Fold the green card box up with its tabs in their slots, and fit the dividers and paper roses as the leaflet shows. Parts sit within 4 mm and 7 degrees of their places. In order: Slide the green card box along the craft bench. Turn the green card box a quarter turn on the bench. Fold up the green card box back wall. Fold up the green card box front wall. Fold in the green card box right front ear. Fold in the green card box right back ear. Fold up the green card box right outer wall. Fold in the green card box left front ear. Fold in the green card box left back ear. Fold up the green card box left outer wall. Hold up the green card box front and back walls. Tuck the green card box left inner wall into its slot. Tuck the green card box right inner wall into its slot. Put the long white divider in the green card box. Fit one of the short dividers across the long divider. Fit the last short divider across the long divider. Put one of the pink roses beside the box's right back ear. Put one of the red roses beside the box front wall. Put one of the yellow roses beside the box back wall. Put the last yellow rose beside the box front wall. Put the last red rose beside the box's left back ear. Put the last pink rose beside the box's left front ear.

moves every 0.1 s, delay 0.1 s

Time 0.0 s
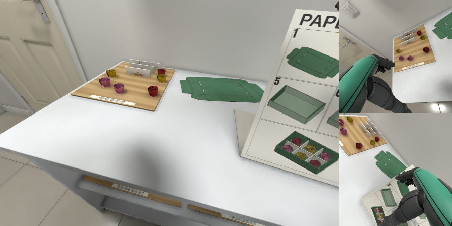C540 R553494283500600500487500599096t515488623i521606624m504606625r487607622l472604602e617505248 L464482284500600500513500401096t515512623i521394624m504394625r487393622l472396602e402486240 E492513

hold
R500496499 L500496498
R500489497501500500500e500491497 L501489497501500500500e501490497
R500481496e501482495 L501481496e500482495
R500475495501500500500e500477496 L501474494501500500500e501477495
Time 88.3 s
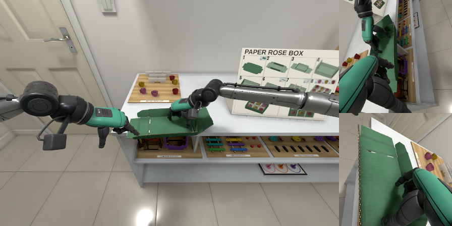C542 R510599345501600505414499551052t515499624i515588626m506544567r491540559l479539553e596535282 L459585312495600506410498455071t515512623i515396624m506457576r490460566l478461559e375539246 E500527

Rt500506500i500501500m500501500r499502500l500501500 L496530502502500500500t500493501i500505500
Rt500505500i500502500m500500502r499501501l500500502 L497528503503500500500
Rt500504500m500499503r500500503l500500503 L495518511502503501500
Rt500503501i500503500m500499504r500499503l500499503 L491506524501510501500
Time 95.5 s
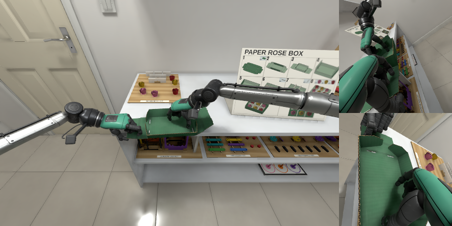C542 R510599345501600505414499551052t515499624i515589626m506544567r490541560l479540554e596535282 L463604328540591503409541493029t515484612i516423612m506456573r490460565l479461559e383557255 E500527

Rt500503501l501499502 L505488501t500503497i500496499m500500501r500500501l500500501e499493503
Rm500500503r500499503l501499502 L502484502500500499500i499493500
Ri500502500m500500502l500500502 L504483504500500497500t500509498
Rt500503500i500503500m500500502 L507483508500500495500t500505499
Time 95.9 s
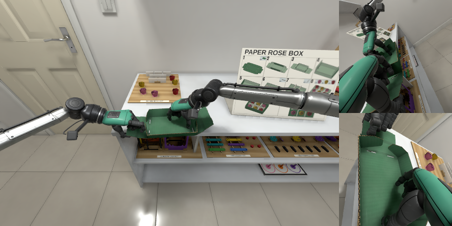C542 R510599346502600505414499551052t515499624i515589626m506544570r490541562l479539556e596535282 L466598329541591504409542493032t515485609i516421610m506457574r490460566l479461559e384556257 E500527

Rm500500502r500500501l500500501 L510485510500500495500t500503499
Rt500502500r500500501 L514489512
Rr500500501l501500501 L517493512500500501500t499500500
L519497512499500504500t500499500
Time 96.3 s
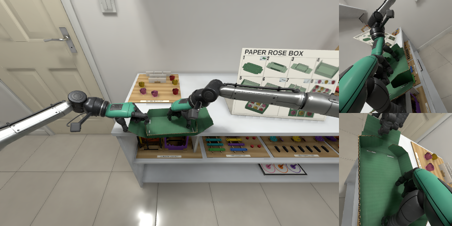C542 R510599346501600505414499551053t515499624i515590626m506544572r490540564l478539558e596535282 L471592333546589504412546493037t516490608i515420610m506456574r490460566l478461560e386557260 E500527

Rm500500501r500500501 L520498513499500506500
L520500511499500509500t500498500
L518500510500500510500t500498500e513489519
L515500507500500510500t500498500
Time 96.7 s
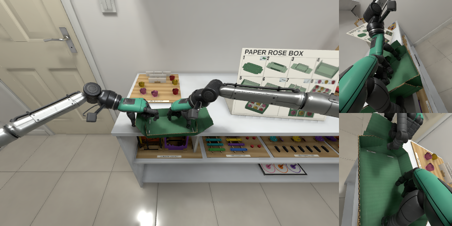C542 R510599345501600505414499551053t515499624i515590626m506544573r490540565l479540558e596535282 L479592337536593502407536493036t516489609i515420610m506456574r490460566l478461560e392556268 E500527

L511500506499500509500t500498500
L507501504499499507500
Lt499498501
L502501500500500501500
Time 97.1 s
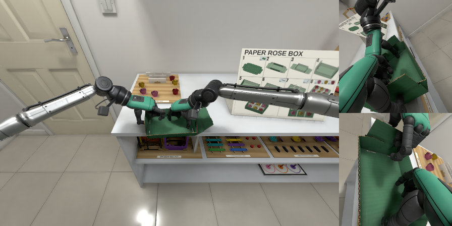C542 R510600346501600505414499551053t515499624i515590626m506544573r490540565l479540558e596535282 L483592339525597502403525492034t517487609i515420610m506456574r490460566l478461560e396552274 E500527

L499500501t498499500
L490495503501500497500t498499500
L480489504501500495500
L474486504500500498500
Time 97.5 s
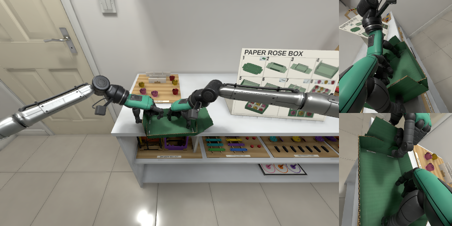C542 R510600346501600505414499551053t515499624i515590626m506544573r490540565l479540558e595535282 L480590339527596503404527492033t515486610i515420610m506456574r490460566l478461560e395552273 E500527

L473485504499500502500
L476485504499500504500t501500500
L480487503
L488492503
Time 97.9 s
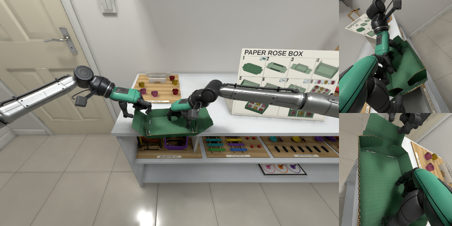C542 R510600346501600505414499551053t515499624i515590626m506544573r490540565l479540558e596535282 L469583341525597502404525492033t515486610i515420610m506456574r490460566l478461560e391549270 E500527

hold
hold
hold
L486501504499500503500
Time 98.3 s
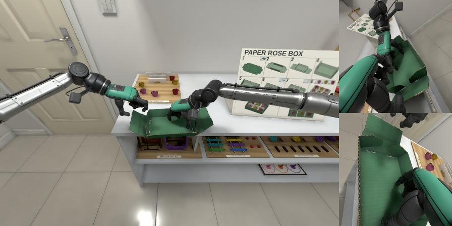C542 R510600346501600505414499551053t515499624i515590626m506544573r490540565l479540558e596535282 L467582341525597502403525492033t515486610i515420610m506456574r490460566l478461560e391549270 E500527

R502508500 L472501509499500504500e497493499
R502504500 L464502514500500501500e497495499
R501499501499500501500 L462504516500500498500e499500499
R500498509497500501500 L465505511500496495500
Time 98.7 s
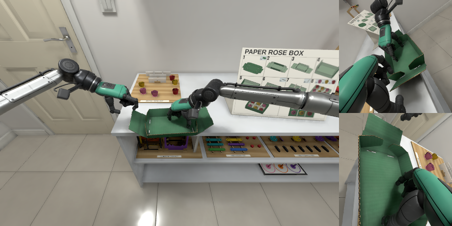C542 R510599345501600504414499551053t515500624i515591626m506544573r490540565l479540558e596534282 L455582344523597502403523492033t515486610i515420610m506456574r490460566l478461560e390546269 E500527

R499499516496500501500 L470506505501492494500
R498500518i500501499m500500501r500500501l500499501 L476506500502489493500
R498499520 L483504498501489494500
R499500523i500501500 L491502499500492496500
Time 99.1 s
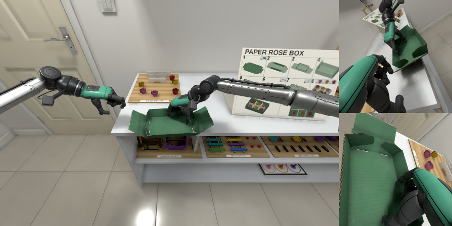C542 R509599352501600500414500551052t515501624i515592625m506544574r490540565l479539559e592536284 L443585347531595507407532480033t515486610i515420610m506456574r490460566l478461560e386548263 E500527

R501501525500500500500
R501501524 L501501500
R501501519
R500500511
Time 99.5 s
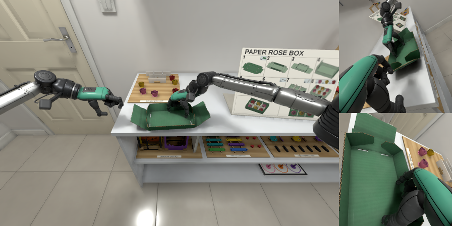C542 R509599362500600500414501551053t515501624i515593626m506544574r490540566l479539559e585539287 L442585347533594508409534476033t515486610i515420610m506456574r490460566l478461560e383549259 E500527

R500498502
R501491493503504500500e511487496
R501483486505509500500t500498500i500502500
R499475485504513500500
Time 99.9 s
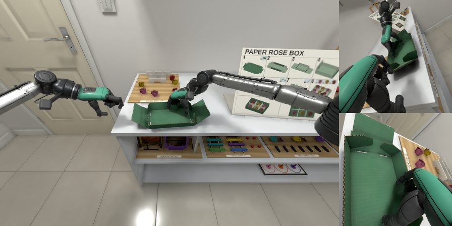C542 R510597362501600503416499554053t515501624i515593626m506544574r490540566l479539559e584538288 L442585347533594508409534476033t515486610i515420610m506456574r490460566l478461560e383549259 E500527

R497473489501516500500
R496479494500517501500
R497488497499517501500t500497500i500502500
R498494498499518501500
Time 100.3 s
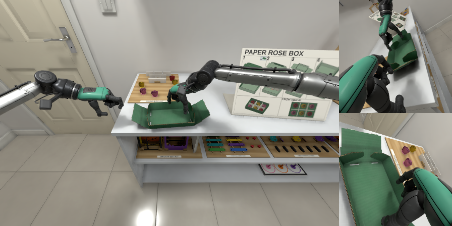C542 R508587358501600505431497573056t515499624i515595626m506544574r490540566l479539559e590528285 L442585347533594508409534476033t515486610i515420610m506456574r490460566l478461560e384549260 E500527

R498496498499518501500i500502500e495488501
R498498498499517500500
R498498498499517500500t500498500i500502500
R498498498499517500500
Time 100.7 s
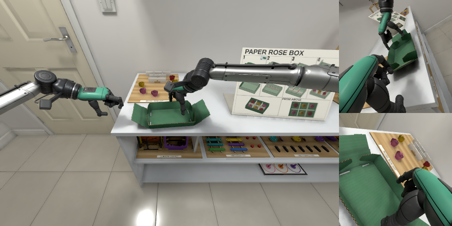C542 R507585357501600503453498588060t515496624i515598626m506544574r490540566l479539559e588523285 L442585347533594508409534476033t515486610i515420610m506456574r490460566l478461560e383549260 E500527

R499499499499517501500
R498499500499518501500
R498499500499518500500t500498500i500502500e488495504
R498499499499517500500
